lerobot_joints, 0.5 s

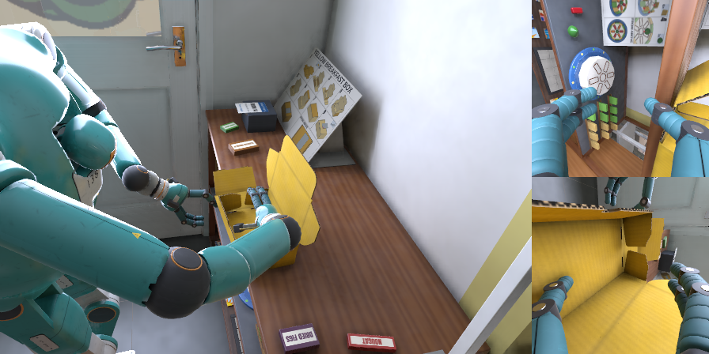R joints 68 43 -79 72 140 -41 -88, 509 -13 834, 1 82 -58, -7 58 81, 124, tips 0 -70 146, 12 71 147, -12 70 147. L joints 16 41 -61 113 -27 -62 -99, 394 155 713, 81 -6 -59, 59 -4 81, 61, tips 0 40 146, 12 -38 147, -12 -38 146. Torso joints 486. Base. Camera 302 -723 1533, 23 76 -61, 97 -23 8
{"right_j1.pos": 68.3, "right_j2.pos": 42.6, "right_j3.pos": -79.4, "right_j4.pos": 72.3, "right_j5.pos": 139.6, "right_j6.pos": -40.6, "right_j7.pos": -87.7, "right_grip.pos": 98, "right_thumb_x.pos": 0.0, "right_thumb_y.pos": -70.5, "right_thumb_z.pos": 145.6, "right_index_x.pos": 11.5, "right_index_y.pos": 70.5, "right_index_z.pos": 146.6, "right_middle_x.pos": -11.5, "right_middle_y.pos": 70.4, "right_middle_z.pos": 146.8, "left_j1.pos": 16.2, "left_j2.pos": 40.5, "left_j3.pos": -60.9, "left_j4.pos": 112.9, "left_j5.pos": -27.3, "left_j6.pos": -61.8, "left_j7.pos": -99.4, "left_grip.pos": 48, "left_thumb_x.pos": 0.0, "left_thumb_y.pos": 39.7, "left_thumb_z.pos": 145.8, "left_index_x.pos": 11.5, "left_index_y.pos": -37.7, "left_index_z.pos": 146.9, "left_middle_x.pos": -11.5, "left_middle_y.pos": -38.2, "left_middle_z.pos": 146.5, "t1.pos": 486.2, "forward.pos": 0.0, "left.pos": 0.0, "turn_left.pos": 0.0}

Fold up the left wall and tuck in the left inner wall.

{"right_j1.pos": 66.7, "right_j2.pos": 41.9, "right_j3.pos": -78.6, "right_j4.pos": 70.9, "right_j5.pos": 140.0, "right_j6.pos": -41.3, "right_j7.pos": -89.9, "right_grip.pos": 100, "right_thumb_x.pos": 0.0, "right_thumb_y.pos": -92.6, "right_thumb_z.pos": 134.9, "right_index_x.pos": 11.5, "right_index_y.pos": 70.8, "right_index_z.pos": 146.5, "right_middle_x.pos": -11.5, "right_middle_y.pos": 69.7, "right_middle_z.pos": 147.0, "left_j1.pos": 21.1, "left_j2.pos": 41.7, "left_j3.pos": -58.8, "left_j4.pos": 118.8, "left_j5.pos": -19.5, "left_j6.pos": -67.5, "left_j7.pos": -104.2, "left_grip.pos": 48, "left_thumb_x.pos": 0.0, "left_thumb_y.pos": 39.5, "left_thumb_z.pos": 145.8, "left_index_x.pos": 11.5, "left_index_y.pos": -37.5, "left_index_z.pos": 146.9, "left_middle_x.pos": -11.5, "left_middle_y.pos": -38.0, "left_middle_z.pos": 146.4, "t1.pos": 485.3, "forward.pos": -0.1, "left.pos": 0.0, "turn_left.pos": 0.0}
